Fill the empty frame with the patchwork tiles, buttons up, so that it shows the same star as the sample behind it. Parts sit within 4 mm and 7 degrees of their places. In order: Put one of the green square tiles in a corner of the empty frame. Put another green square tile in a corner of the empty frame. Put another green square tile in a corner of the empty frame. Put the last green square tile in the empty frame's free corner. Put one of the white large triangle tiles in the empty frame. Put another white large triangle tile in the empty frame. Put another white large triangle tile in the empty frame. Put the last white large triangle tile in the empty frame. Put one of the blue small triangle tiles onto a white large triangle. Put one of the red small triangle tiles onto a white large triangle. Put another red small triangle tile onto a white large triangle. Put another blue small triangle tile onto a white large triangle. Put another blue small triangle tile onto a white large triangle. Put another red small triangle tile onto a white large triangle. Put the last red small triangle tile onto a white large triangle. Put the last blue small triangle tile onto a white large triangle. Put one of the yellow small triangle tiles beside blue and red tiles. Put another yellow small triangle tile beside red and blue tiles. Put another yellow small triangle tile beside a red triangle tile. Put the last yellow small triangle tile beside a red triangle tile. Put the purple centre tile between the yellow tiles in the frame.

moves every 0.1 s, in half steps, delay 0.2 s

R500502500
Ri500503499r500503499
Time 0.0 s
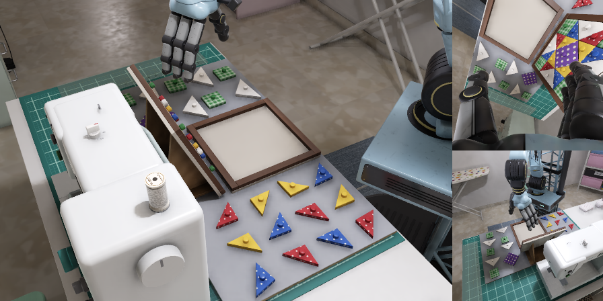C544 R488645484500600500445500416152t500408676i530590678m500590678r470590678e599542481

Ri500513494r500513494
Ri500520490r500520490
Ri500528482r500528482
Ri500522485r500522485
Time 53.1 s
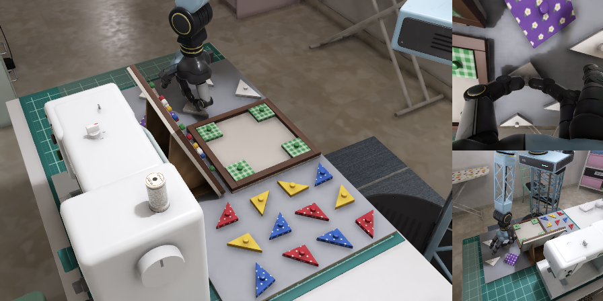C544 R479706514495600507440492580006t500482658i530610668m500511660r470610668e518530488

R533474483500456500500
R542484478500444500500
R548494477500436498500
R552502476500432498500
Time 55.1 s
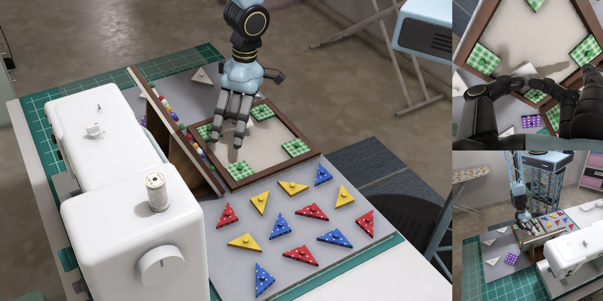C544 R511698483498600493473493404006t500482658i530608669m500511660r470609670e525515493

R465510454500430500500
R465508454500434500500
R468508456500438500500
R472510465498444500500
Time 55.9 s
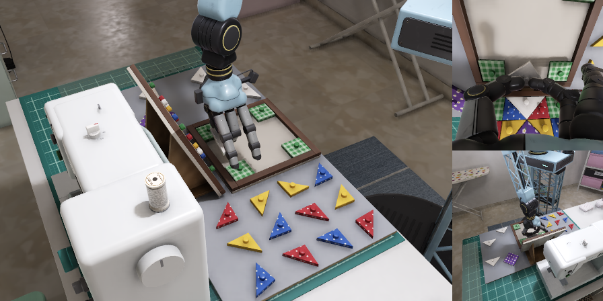C544 R500698467504600493552492415006t500482658i530608669m500511660r470609670e524522503

R497526495
R498520498500496502500
hold
hold
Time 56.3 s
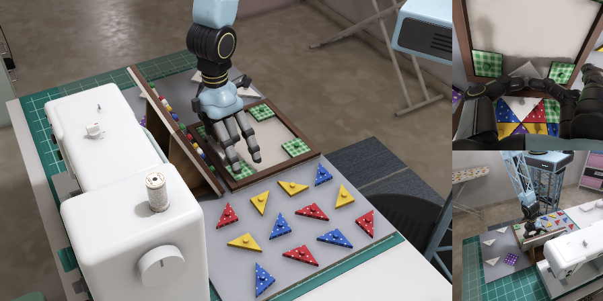C544 R499702466505600494558492419006t500482658i530608669m500511660r470609670e522526502

hold
R500516500500498500500
R500522500500494500500
R500526500
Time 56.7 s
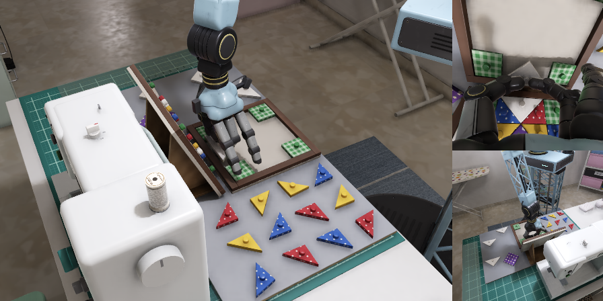C544 R499702466504600494559492419006t500482658i530608669m500511660r470609670e522526502

R500524500
R500522498
R497520497t500503498m500498499r500501499
R498520498
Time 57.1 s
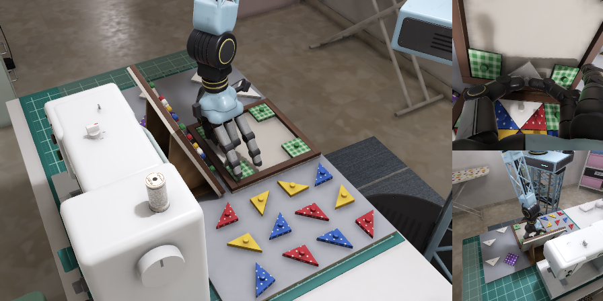C544 R498705466505600494560492421006t500482658i530608669m500511660r470609670e521529501

R498518498
R500516500m500497499r500499500
hold
hold
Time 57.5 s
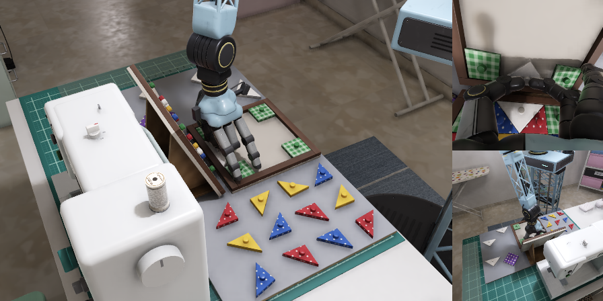C544 R498707465505600494560492421006t500483657i530608669m500512660r470609669e520530500

Rt500502499m500497499
R502510500t500501500m500499500
R502508500t500499500m500501500
R502504502
R500496502t500498500m500502500
R499488506t500496500i500507496m500505500r500507496
R496486521500506500500t500493500i500511492m500508500r500511493
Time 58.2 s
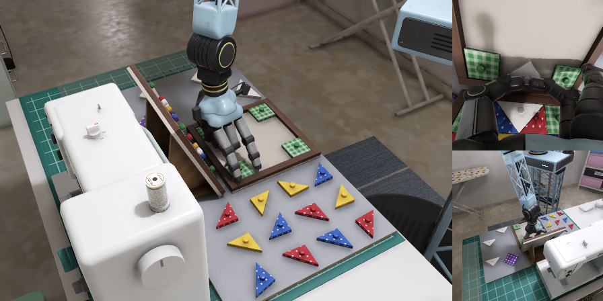C544 R498706465504600494560492421007t500482657i530608669m500513660r470608669e521529501

R492488541500514498500t500495500i500512491r500512491
R487494570500524498500t500497500i500510492r500509492
R482498594500532500500r500507494
R479502611500540500500i500504497
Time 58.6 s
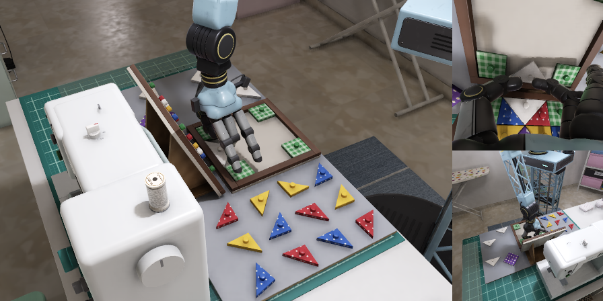C544 R497701471505600494555492417019t500477657i530619662m500520660r470618662e524526509

R477502618500542500500
R475508622500544500500i500501499
R475512622500544500500
R475512620500544500500
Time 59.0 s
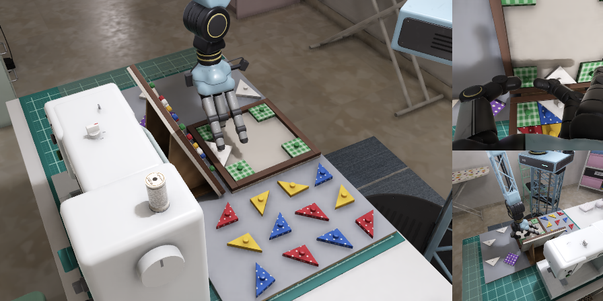C544 R493700493503600493531492405021t500476657i530624657m500521660r470624657e531526525

R473510622500544502500
R474506624500544502500
R475504622500544502500
R480504617500542500500
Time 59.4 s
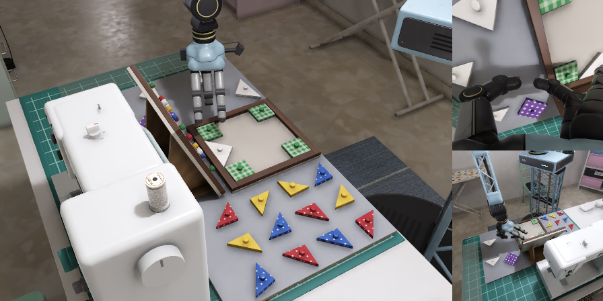C544 R488700517500600492501492400021t500476657i530624657m500521660r470624657e540530540

R483508610500540500500
R487514593500532500500
R489520574500526502500
R495530550502518500500
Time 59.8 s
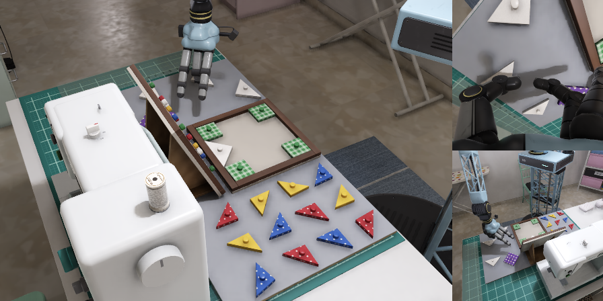C544 R484699540498600492472492404021t500476657i530624657m500521660r470624657e547534551

R495534534502512500500
R496536519
R498530511500502502500
R499522504
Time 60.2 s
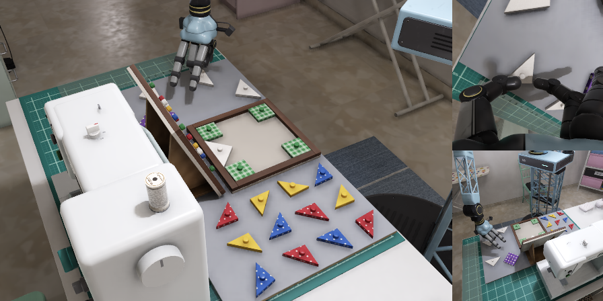C544 R483703550498600492461492408021t500476657i530624657m500521660r470624657e547539554

hold
hold
hold
R500520500t500502501m500498500
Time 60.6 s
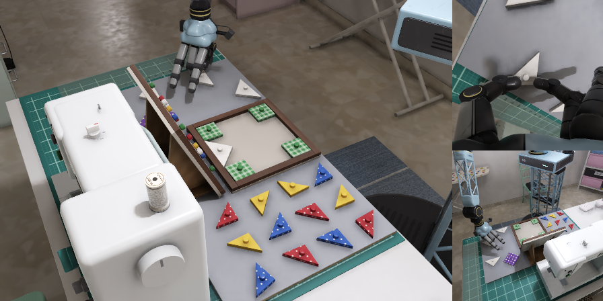C544 R482705551497600492461492408021t500476657i530624657m500521660r470624657e547540554

R500530500t500505501m500495500
R500530500t500505500m500495500
R500522500t500505500m500495500
Rt500504500m500495500
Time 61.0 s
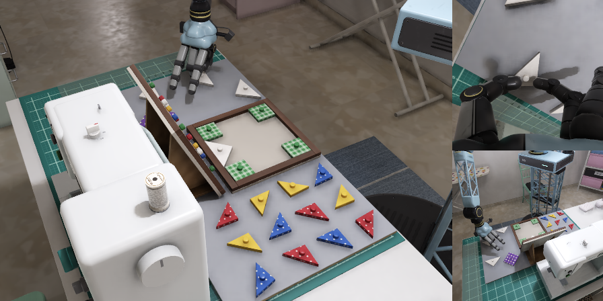C544 R482708551497600492461492408016t500479658i530624657m500518660r470624657e546543554

Rm500495500
Rt500504500m500495500
Rt500500499m500499499
Rt500501498i500497503m500496497r500497503
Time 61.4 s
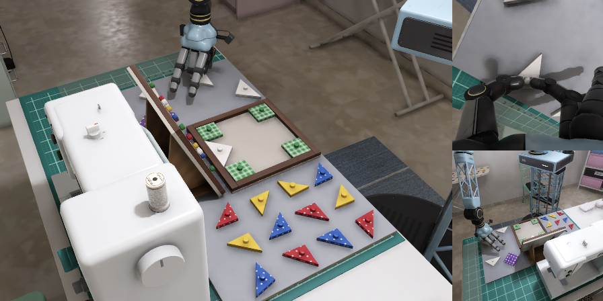C544 R482709551497600493461492408006t500483659i530624657m500513661r470624657e546543554

Ri500493506r500493506
Rt500502499i500493506r500493506
Ri500492506m500497499r500494505
R500508500i500492506r500495504
R500506500i500493505r500495503
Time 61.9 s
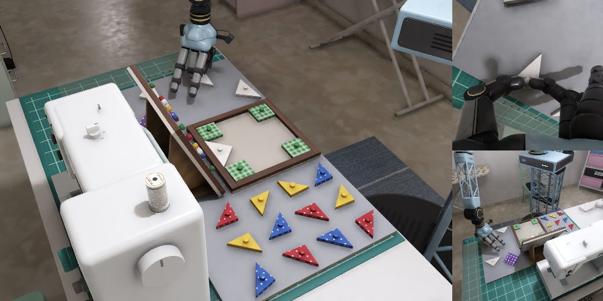C544 R482709551497600493461492408006t500483658i530618662m500512660r470618662e546543554

R500506500i500493504r500497502
R500504500r500497502
R500504500i500497502m500496499r500495503
R500500500
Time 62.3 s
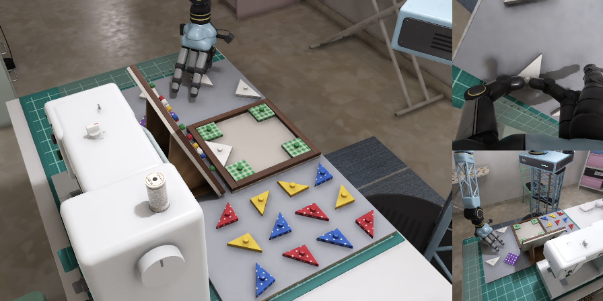C544 R482708551497600493461492408006t500483658i530609668m500512660r470613666e546542554

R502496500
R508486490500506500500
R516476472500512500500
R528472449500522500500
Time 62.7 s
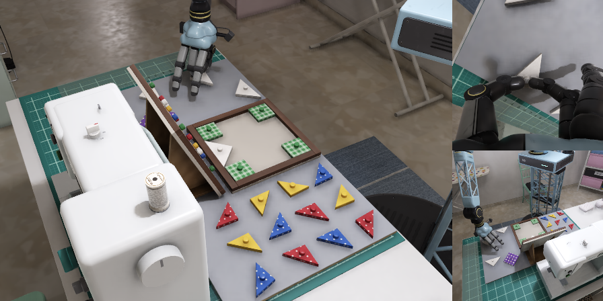C544 R482706551497600493461492408005t500483658i530608669m500512661r470608669e547540554

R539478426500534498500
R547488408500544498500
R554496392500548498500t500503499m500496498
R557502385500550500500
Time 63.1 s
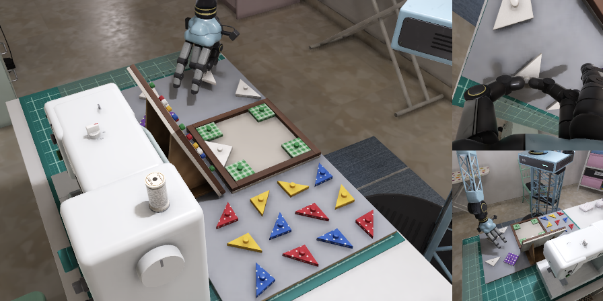C544 R489699540495600493445492417003t500484658i530608670m500510660r470608669e543527543

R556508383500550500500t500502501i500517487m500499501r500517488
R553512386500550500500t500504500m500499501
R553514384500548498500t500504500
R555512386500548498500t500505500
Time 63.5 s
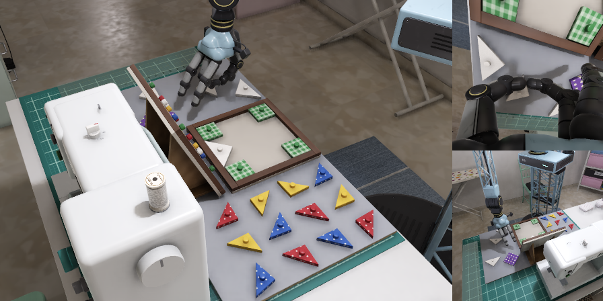C544 R499698517493600495419491441000t500486658i530615665m500508659r470617664e532518519

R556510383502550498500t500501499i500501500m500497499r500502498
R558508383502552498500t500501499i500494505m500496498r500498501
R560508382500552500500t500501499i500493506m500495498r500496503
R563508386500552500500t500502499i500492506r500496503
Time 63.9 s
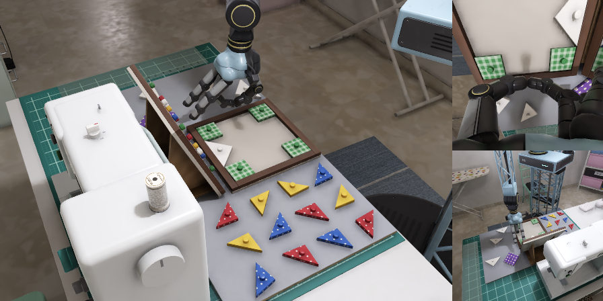C544 R510698494492600498404492473000t500488658i530624657m500508660r470622659e525515493

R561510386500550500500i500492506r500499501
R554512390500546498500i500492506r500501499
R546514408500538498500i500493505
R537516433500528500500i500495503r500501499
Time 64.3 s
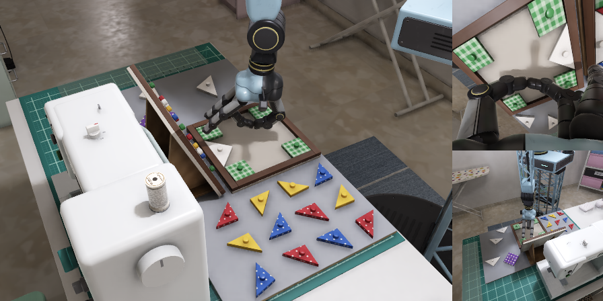C544 R522698471491600501401491509000t500488658i530615665m500507660r470614666e523515471

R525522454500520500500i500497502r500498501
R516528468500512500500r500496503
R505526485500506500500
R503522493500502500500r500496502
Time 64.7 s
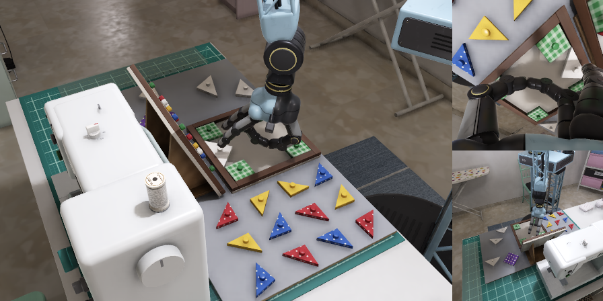C544 R528700458492600503404492528000t500488658i530609669m500507660r470614666e522518460

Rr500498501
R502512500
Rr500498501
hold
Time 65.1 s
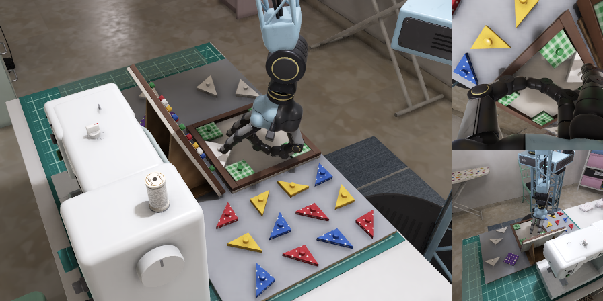C544 R529702457492600503405492530000t500488658i530608669m500507660r470610668e521520459

hold
R494506511t500501499i500502499m500498499r500502499
R488500529t500496499i500508494m500505499r500509494
R474498557t500490501i500514489m500512500r500514490
R463498582t500490501i500514489m500513500r500514489
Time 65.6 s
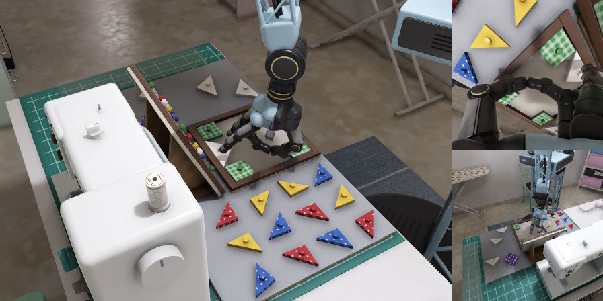C544 R528701459492600503405492530000t500487658i530611668m500508660r470611668e521519461

R449502603t500492500
R443506613498498500500
R440508619
R439510622500498500500
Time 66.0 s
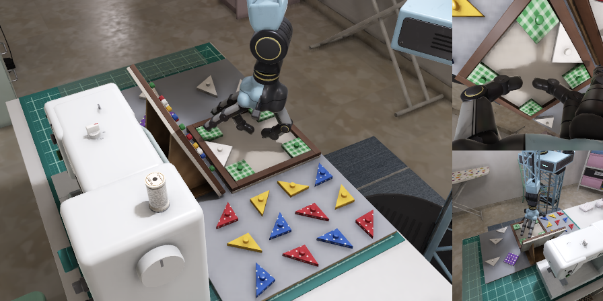C544 R519700477492600503405492529019t500477658i530624657m500520660r470624657e522516478

R437508624
R437506622500498500500
R437506626
R439510626
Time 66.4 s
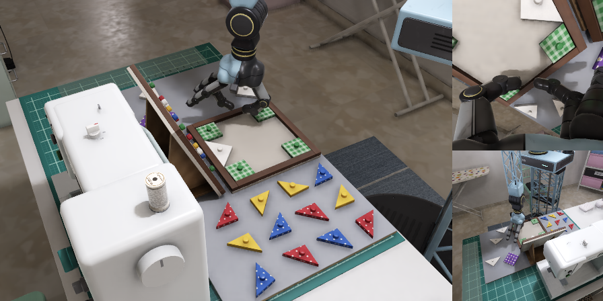C544 R505699505493600502404492527021t500477658i530624657m500521660r470624657e525517497

R442512619
R444510608500498502500
R451512593
R459518576
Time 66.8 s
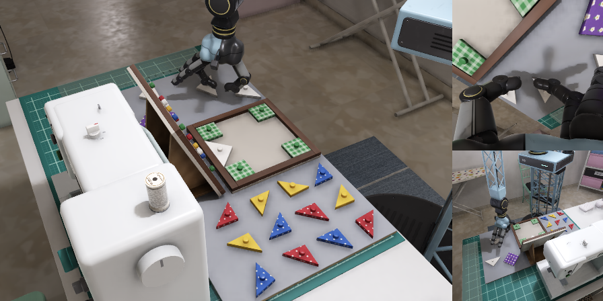C544 R495699526493600502404492527021t500477658i530624657m500521660r470624657e529520514

R469526556
R479534537
R490536521
R496530511
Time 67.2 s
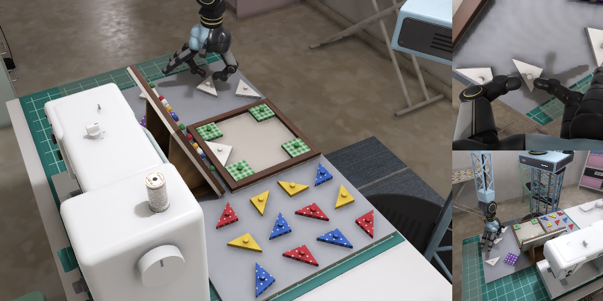C544 R488702538492600502404492526021t500477658i530624657m500521660r470624657e530526522

R499522506
hold
hold
hold
